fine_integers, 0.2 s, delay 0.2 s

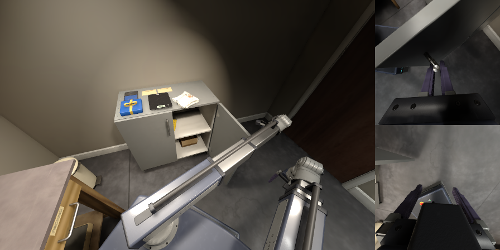R 466 -276 674, 0 0 -100, -53 -85 0, 80. L 690 -81 700, -10 44 -89, 97 23 0, 12. Camera 32 37 1377, 63 34 -70, 47 -88 0
46600,-27595,67403,30182,-8676,-68,8000,69039,-8122,69989,-17059,-21496,-4083,1154

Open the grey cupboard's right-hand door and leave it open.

46609,-27594,67404,30179,-8676,-68,8000,69581,-8597,69947,-17049,-21524,-4065,4469
